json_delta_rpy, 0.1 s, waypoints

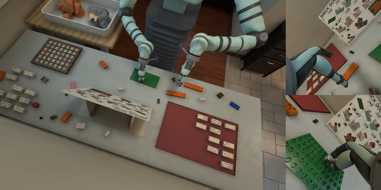R 441 -43 767, 3 1 -100, 100 8 3, 9, tips 12 28 104, 18 49 105, 5 50 105. L 435 180 919, 0 0 -100, -100 0 0, 81, tips 13 10 103, 18 -89 104, 3 -90 105. Base. Camera 900 81 1597, -38 -8 -92, -35 93 6

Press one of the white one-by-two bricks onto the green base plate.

{"right": {"position": {"x": -0.6, "y": 0.5, "z": -2.3}, "grip": 0.00, "thumb": {"thumb_x": 5.9, "thumb_y": 37.7, "thumb_z": -22.8}, "index": {"index_x": -1.7, "index_y": -26.6, "index_z": -15.0}, "middle": {"middle_x": -0.8, "middle_y": -12.7, "middle_z": -6.4}}, "left": {"position": {"x": -0.4, "y": -0.5, "z": -0.3}, "rotation": {"roll": 0.0, "pitch": -0.1, "yaw": 0.0}}, "base": {"forward": 0.5, "left": -1.0, "turn_left": 0.0}}
